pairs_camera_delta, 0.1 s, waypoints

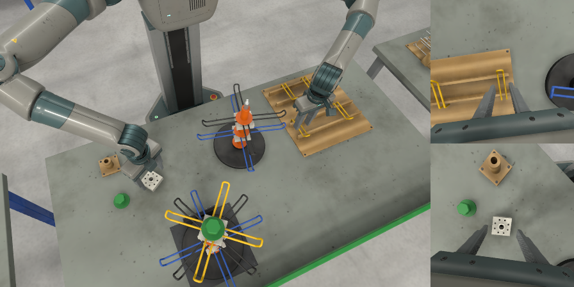R -222 113 956, -1 47 88, 56 -73 39, 82. L 332 -75 1056, -1 47 88, -92 34 -20, 38. Base. Camera 944, 1 -47 -88

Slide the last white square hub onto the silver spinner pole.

R: position x=-8 y=+4 z=+3 rotation rx=-0.5 ry=-1.2 rz=-2.2 | L: position x=+1 y=+0 z=+1 rotation rx=-0.1 ry=+0.2 rz=+0.0 | base forward=+0 left=+0 turn_left=+0.0
